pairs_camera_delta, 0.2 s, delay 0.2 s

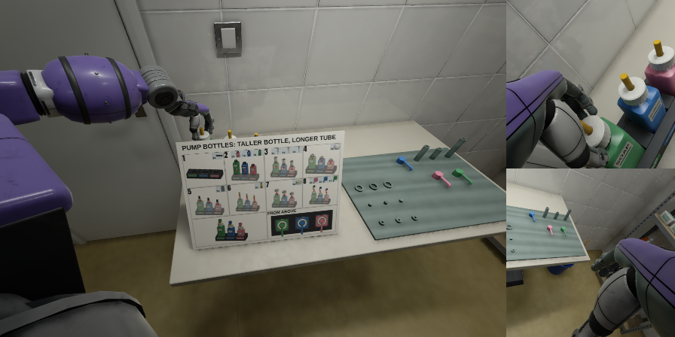R 543 125 90, 0 70 72, 60 -57 56, 96, tips 15 -12 123, 21 106 124, 4 106 125, -13 107 122. L -162 -108 644, 0 71 71, -34 66 -66, 47, tips 15 -15 125, 24 -78 126, 7 -78 125, -10 -40 66. Base. Head 37 46. Camera 560, 0 -70 -71

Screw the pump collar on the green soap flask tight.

R: position x=+0 y=+0 z=+0 | L: position x=+0 y=-1 z=+1 rotation rx=+0.3 ry=-31.4 rz=-32.4 grip=+1 thumb thumb_x=+0 thumb_y=+0 thumb_z=+0 index index_x=+0 index_y=+0 index_z=+0 middle middle_x=+0 middle_y=+0 middle_z=+1
